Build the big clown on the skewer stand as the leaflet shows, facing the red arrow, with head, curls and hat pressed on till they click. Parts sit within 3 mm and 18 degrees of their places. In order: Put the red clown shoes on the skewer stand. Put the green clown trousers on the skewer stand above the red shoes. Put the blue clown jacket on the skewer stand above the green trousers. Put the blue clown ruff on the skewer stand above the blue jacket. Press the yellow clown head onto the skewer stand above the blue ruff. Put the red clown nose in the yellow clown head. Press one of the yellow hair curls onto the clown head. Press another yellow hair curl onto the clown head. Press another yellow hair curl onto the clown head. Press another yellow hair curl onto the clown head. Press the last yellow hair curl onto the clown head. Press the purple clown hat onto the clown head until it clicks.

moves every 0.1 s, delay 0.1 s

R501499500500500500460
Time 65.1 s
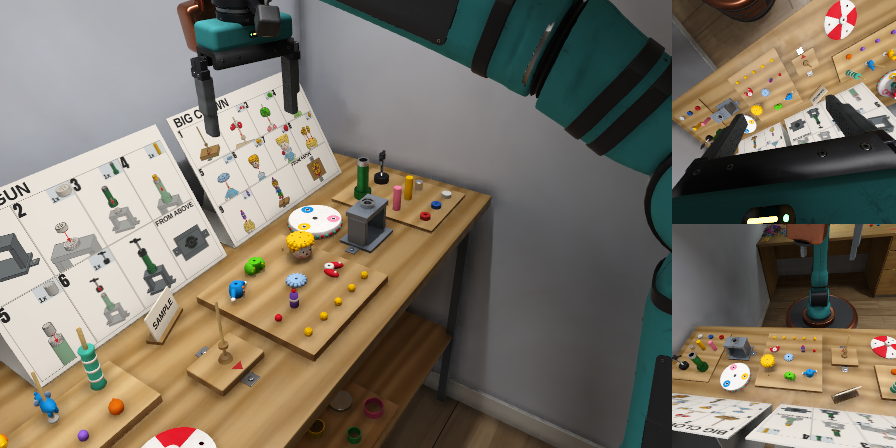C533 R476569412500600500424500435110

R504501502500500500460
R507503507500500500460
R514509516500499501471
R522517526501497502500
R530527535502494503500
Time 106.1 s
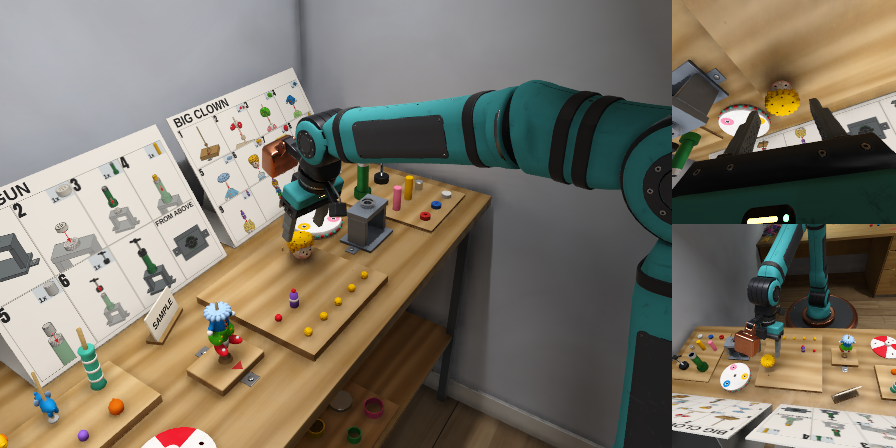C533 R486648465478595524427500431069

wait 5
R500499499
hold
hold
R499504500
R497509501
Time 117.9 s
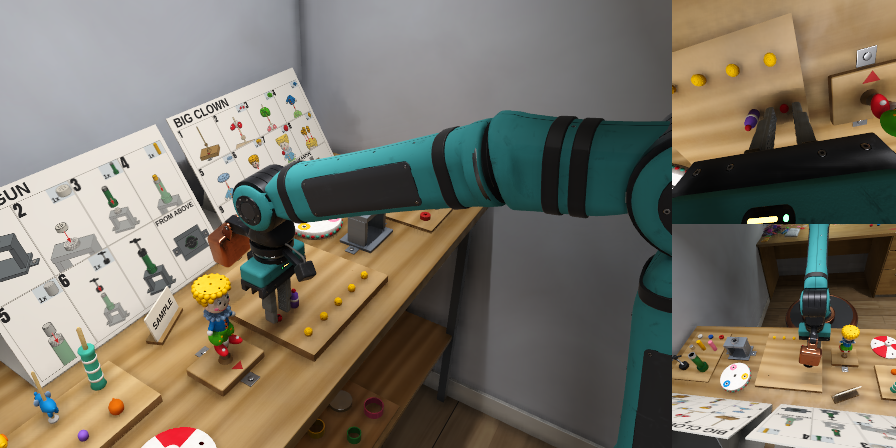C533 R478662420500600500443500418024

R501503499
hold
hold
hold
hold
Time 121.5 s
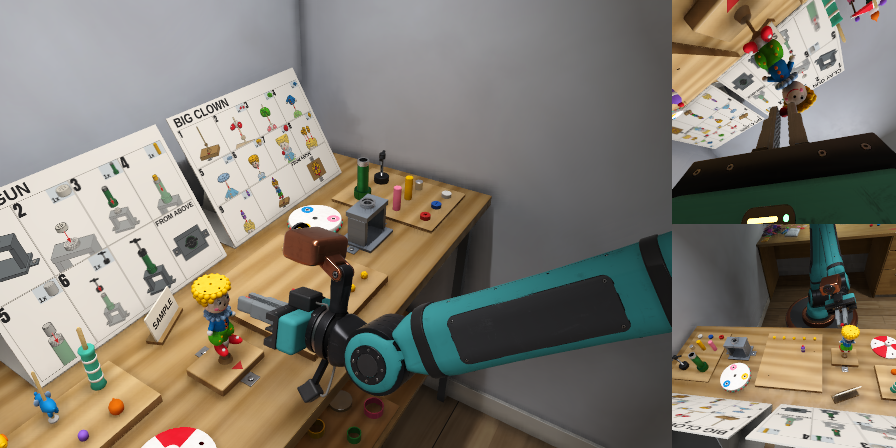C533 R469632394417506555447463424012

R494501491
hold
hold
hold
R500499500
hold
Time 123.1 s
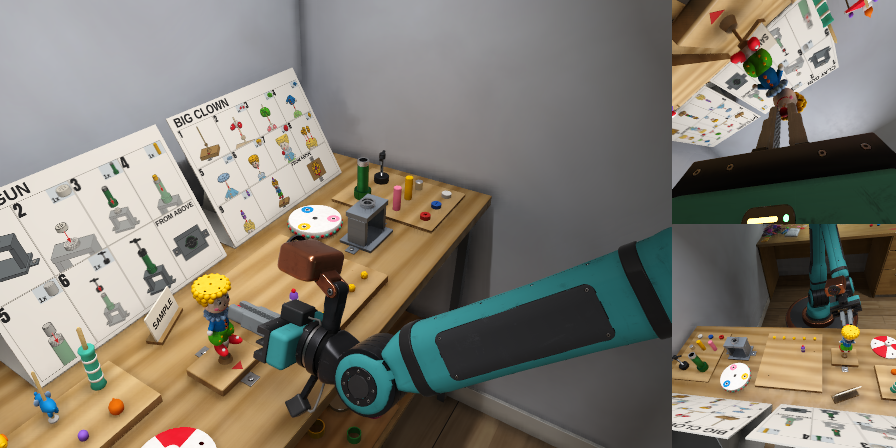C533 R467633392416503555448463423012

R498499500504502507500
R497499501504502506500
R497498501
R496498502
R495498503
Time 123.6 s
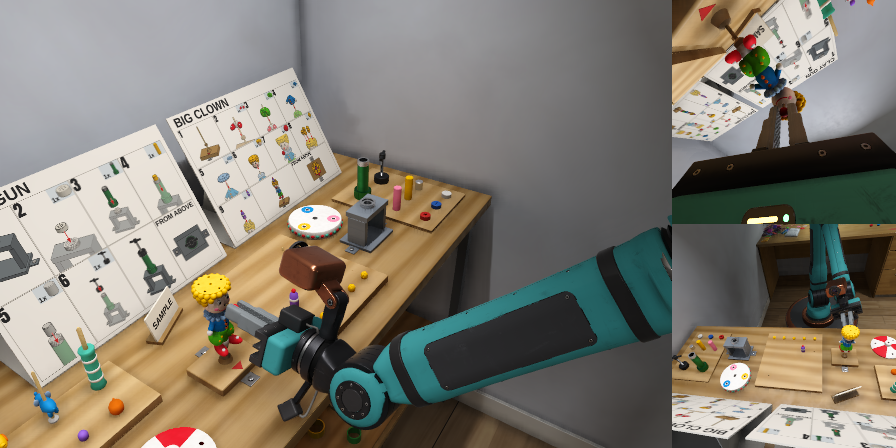C533 R465633392418495557449463423012

R494499504
R494499504
R494499504
hold
hold
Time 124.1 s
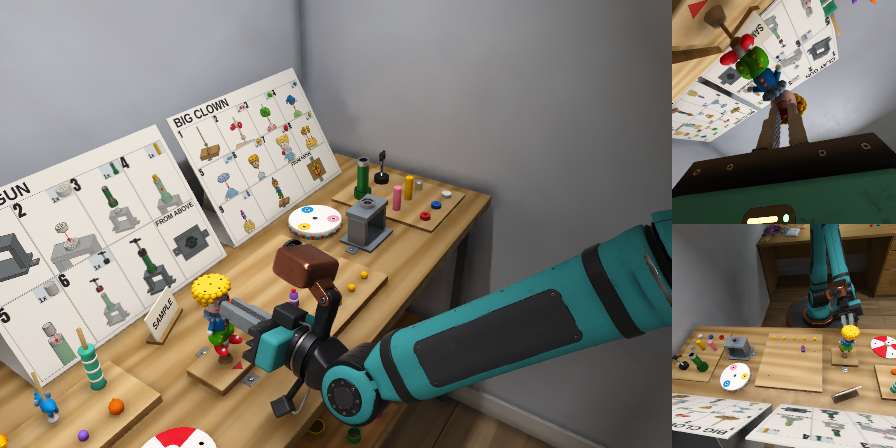C533 R463633394418495557449463423012

hold
hold
R500498501500500500507
hold
R500499500
hold
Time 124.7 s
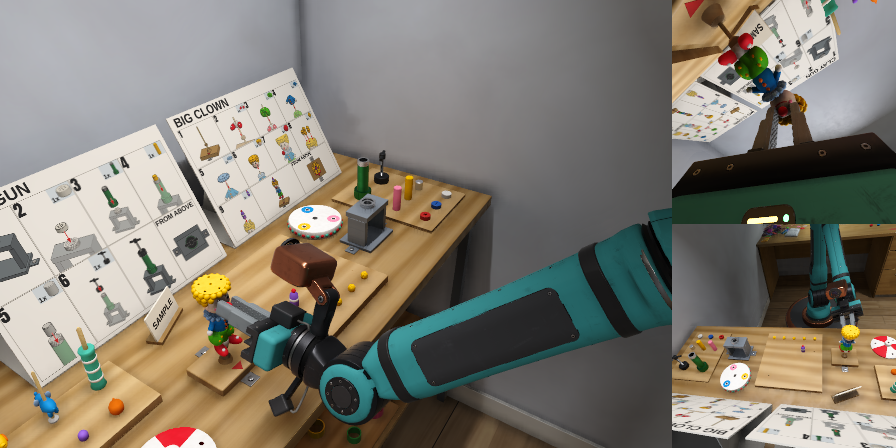C533 R463632394418495557449463423019

R504499497
R510499494
R518500491499498498500
R527503490498496494500
R531506493496494489500
R530509498494493484500
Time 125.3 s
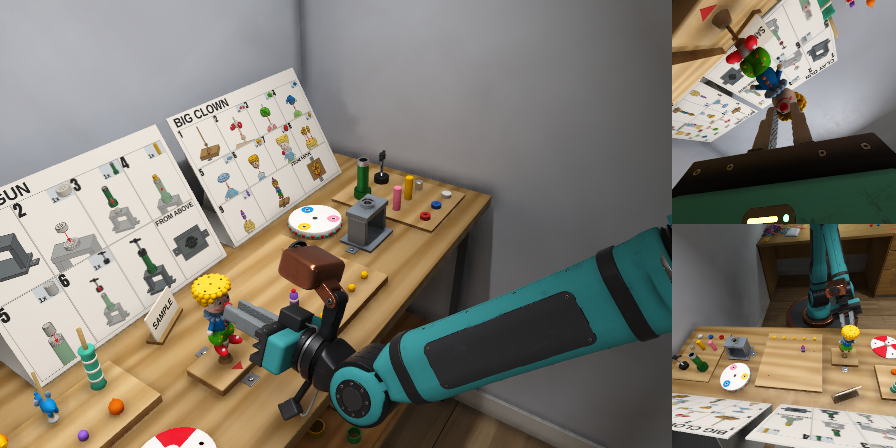C533 R467633392417497556449463422019

R526512504493492480507
R523513508493493477500
R521514511493494475500
R520514512493496475500
R519514513493496475500
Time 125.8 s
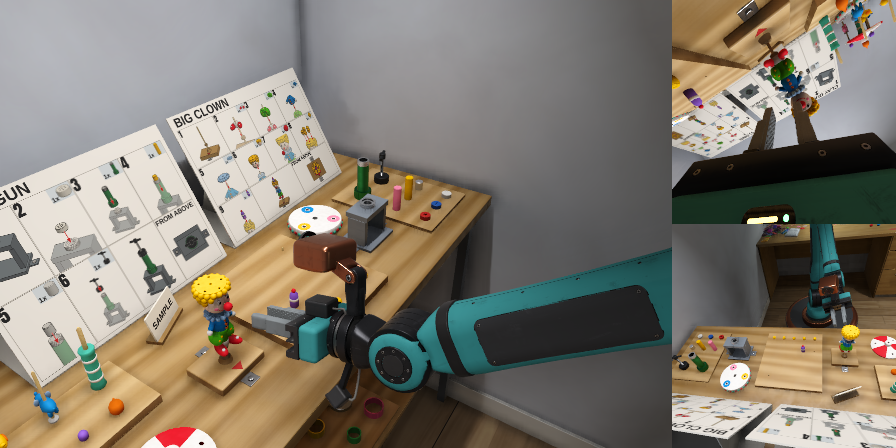C533 R476638393414523547448470420026

R518513513493496475500
R517513513493496475500
R517513514492496475500
R516513514492496476500
R516513513492496476500
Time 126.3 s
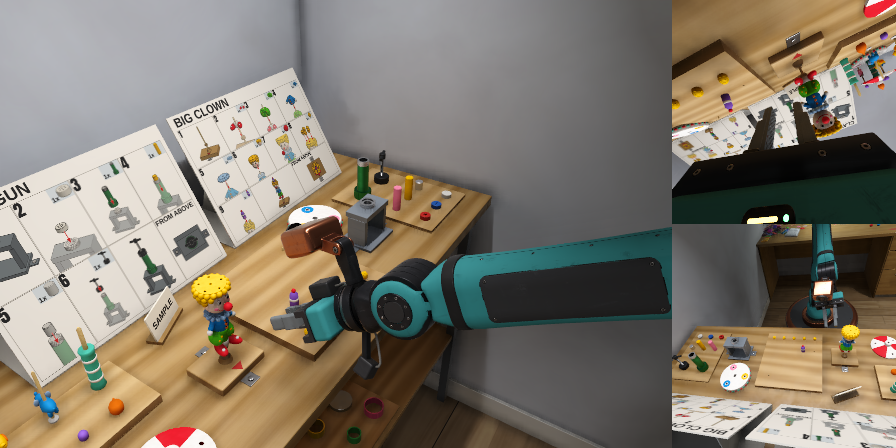C533 R483643398425554539444480419026

R515512513492496476500
R515512513492497475500
R514512512492497475500
R514512512492498475500
R513512512492498475500
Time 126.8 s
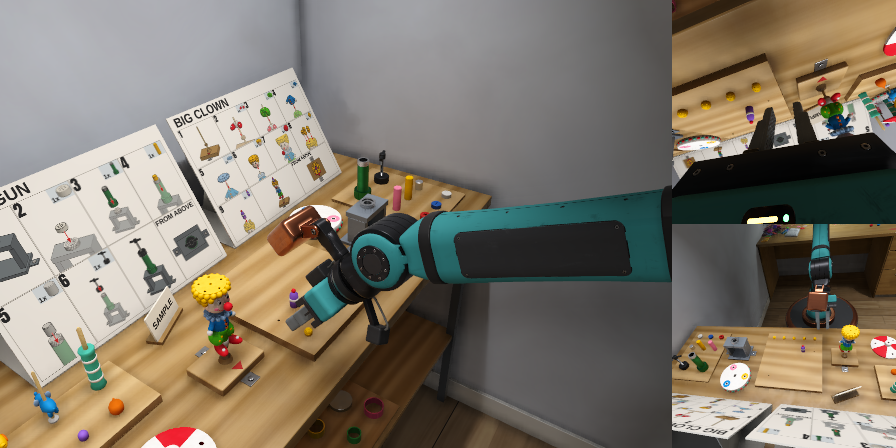C533 R489649404448581527444491418026

R513513513493499476500
R511514512494499479500
R508515510495500484500
R505512508496500490500
hold
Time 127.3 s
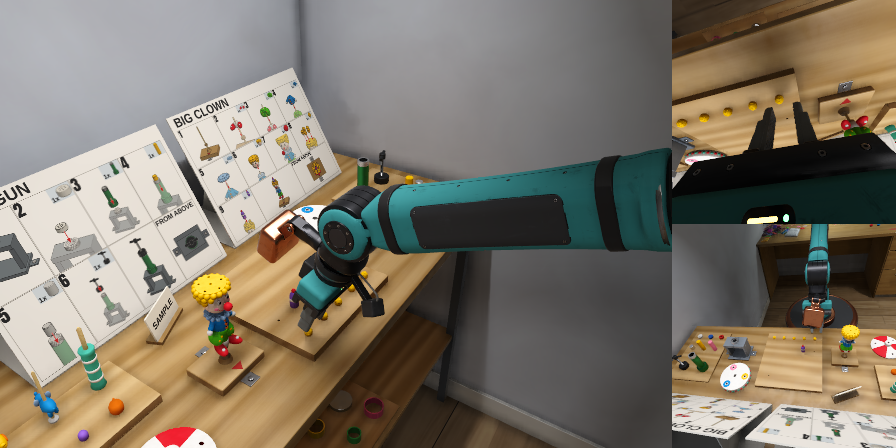C533 R493655409473594518444499417026

hold
hold
hold
R500504499
R500508499
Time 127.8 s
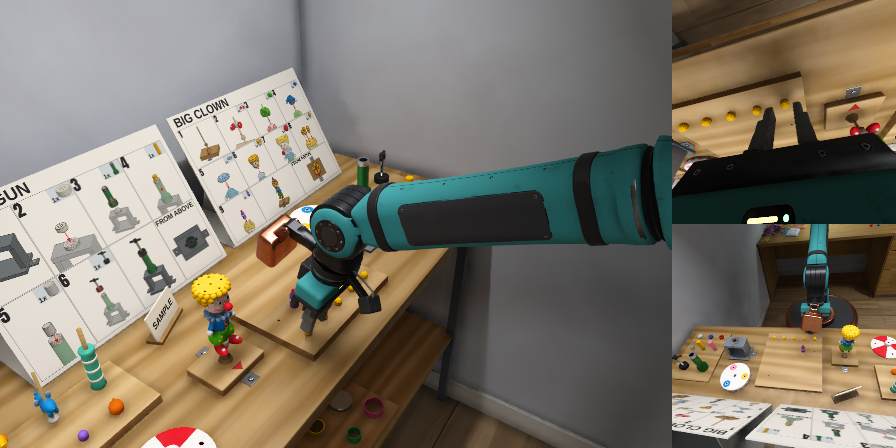C533 R493657409475596517444500417026

R499513500
R498514501
R498513501
R498510501
R499506501
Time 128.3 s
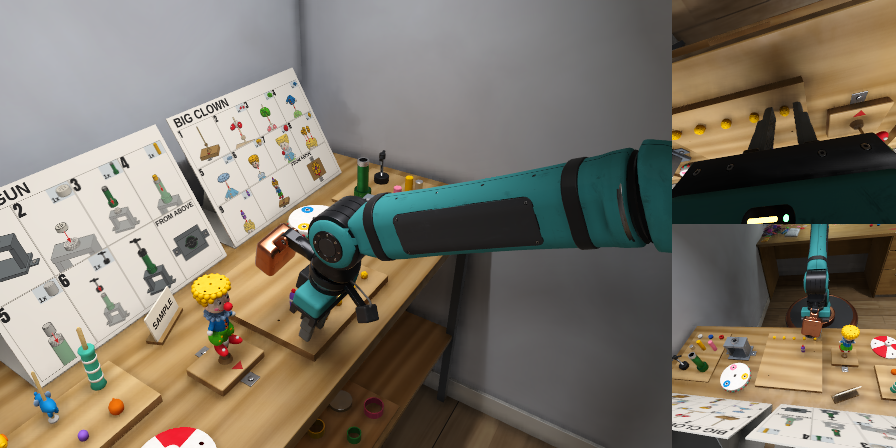C533 R492662410475596517444500417026

hold
hold
hold
hold
R501499499500500499484
hold
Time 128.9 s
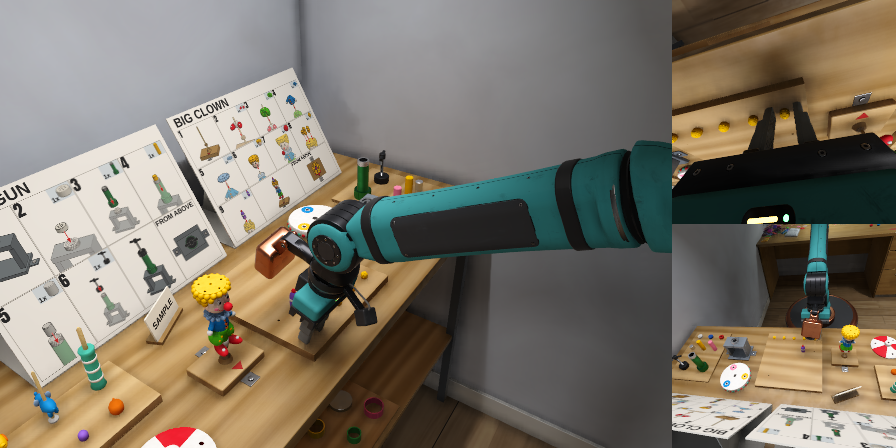C533 R492663410475596517444500417026

hold
hold
R501496499
R501489499500500500496
R500476499
R498460499500499501500
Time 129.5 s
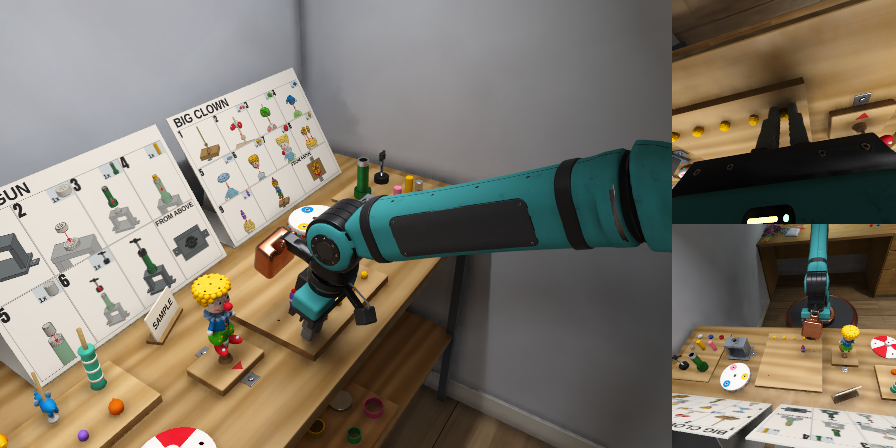C533 R492662410476596517443500418013

R494446498500498501500
R488436496500496500500
R481431493500495500500
R473431490500494500500
R464435487500493501500
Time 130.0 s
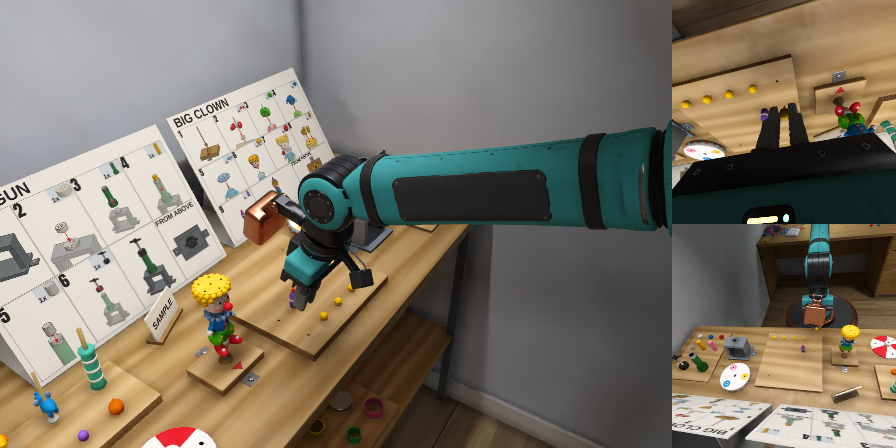C533 R488640409475596516447500415013

R457440484500493501500
R449447481500492500500
R443455480500492500500
R440470479500493500500
R441486480499494501500
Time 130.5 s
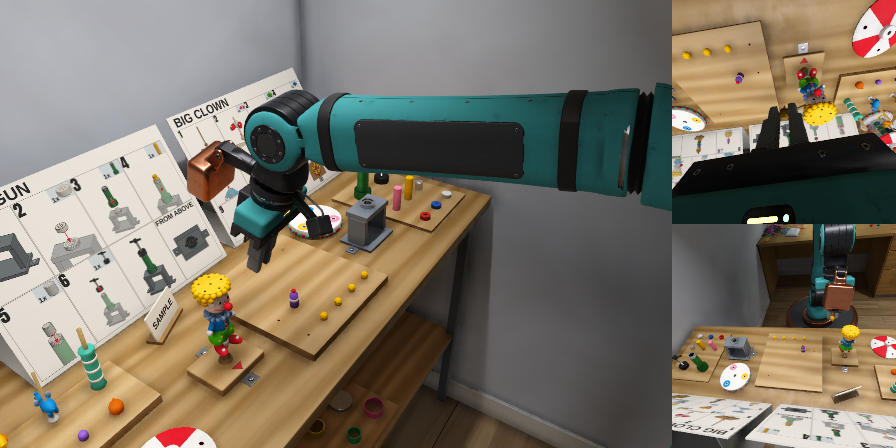C533 R472620403474596514455501411013

R452501483
R468511488
R483513493500499501500
hold
hold
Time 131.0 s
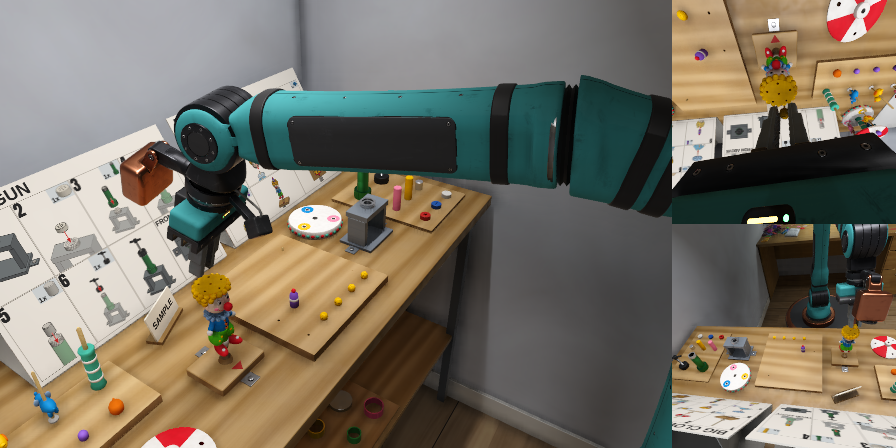C533 R454620397473596512459500409013

R500501499
hold
hold
hold
R501500500502500499500
R501502500504500497500
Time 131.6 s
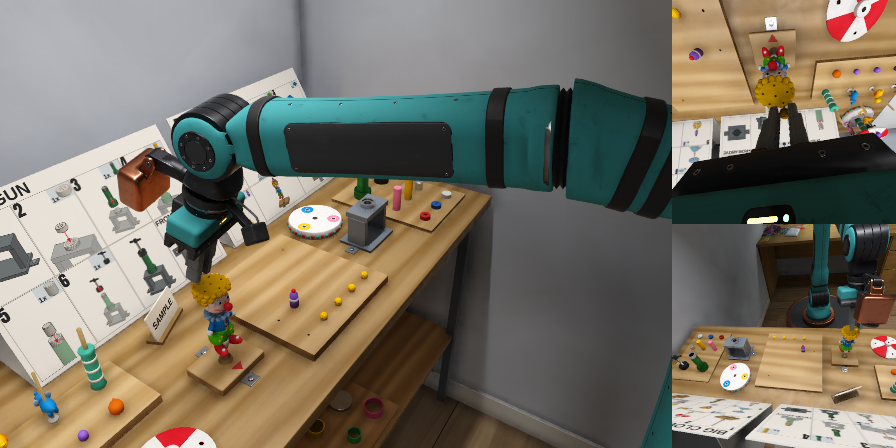C533 R453621397473595512460500409013

R501504500505500497500
R501506500
R502507500
R502508500
R501508500
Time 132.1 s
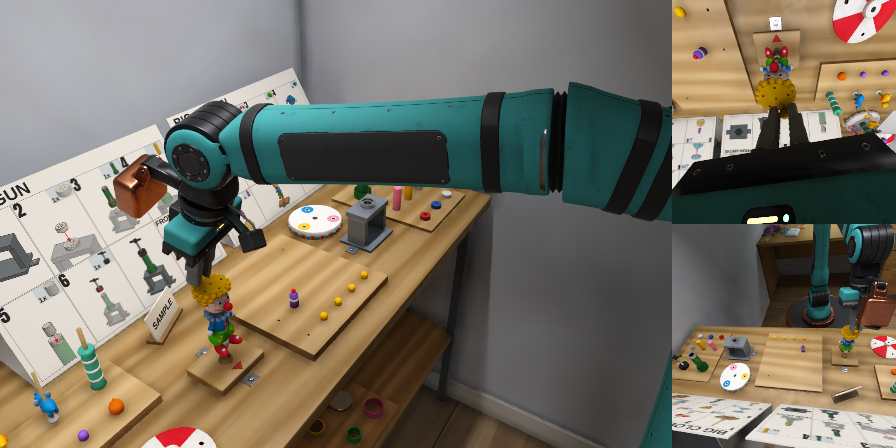C533 R453623397476596516460505409013

R501507500
hold
hold
hold
R501501500499500500509
R501499500
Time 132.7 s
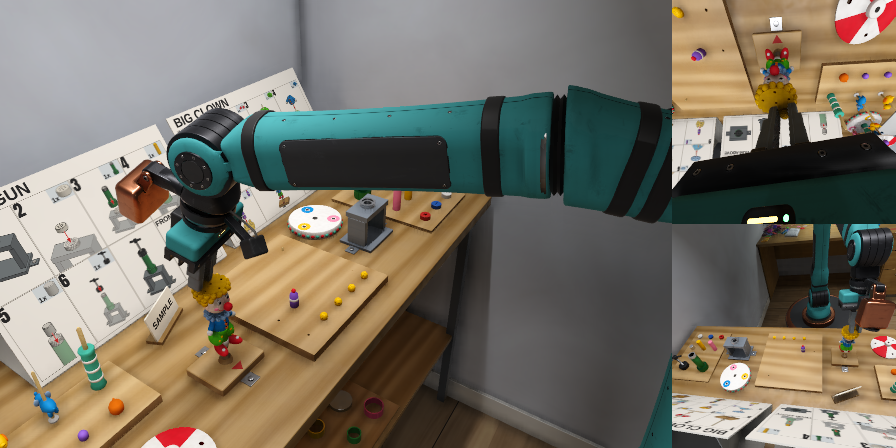C533 R454625397475595517460506409013

R501497500499500500509
R501496500500500500509
R501495500
R501495500500500500509
hold
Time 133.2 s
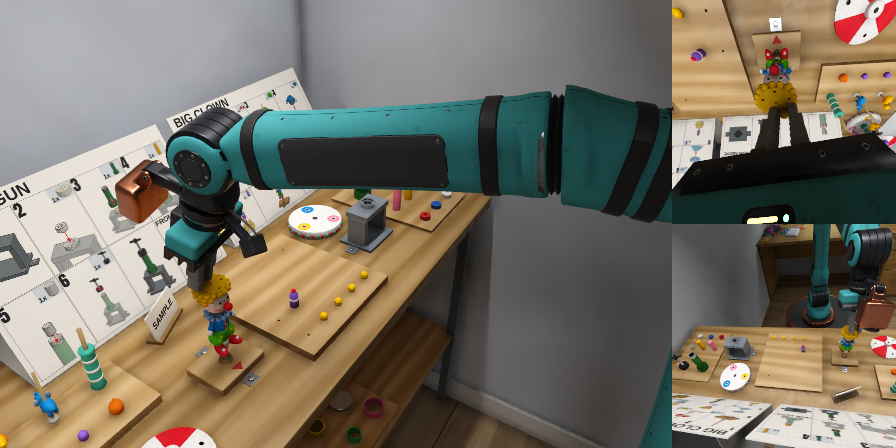C533 R453625397476596516460505409014

R501497500500500500509
hold
hold
R502498500500500501515
R502498500500500501505
R503495499
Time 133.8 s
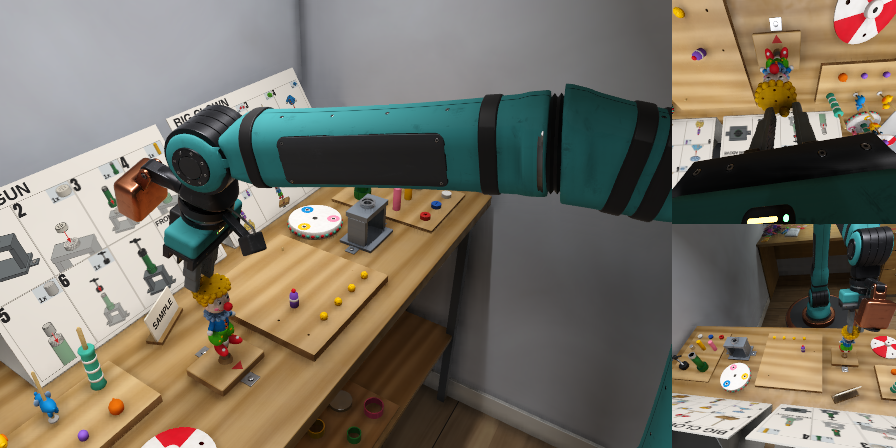C533 R453624397476596516460505409029

R504490498
R507484498
R513480499500499500500
R524483504500498500500
R537493512500495500500
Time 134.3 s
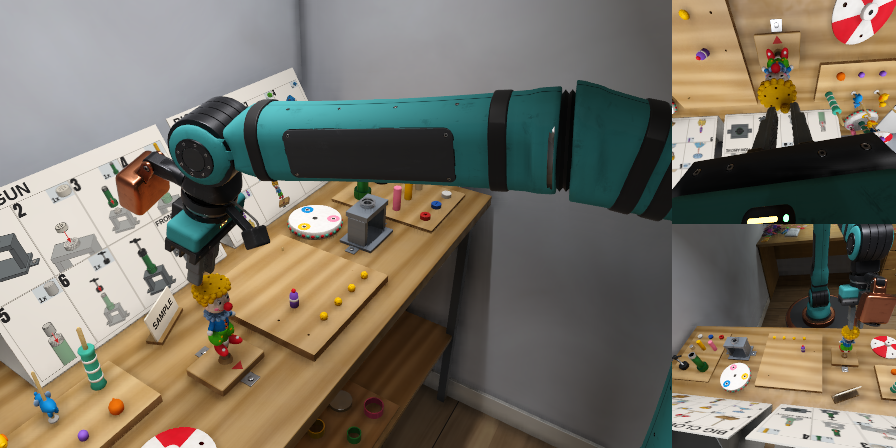C533 R455620397475596516460505409019

R548506519499492500507
R553518523499489500500
R555526525498488500500
R554532526499487500500
R553536527499486501500
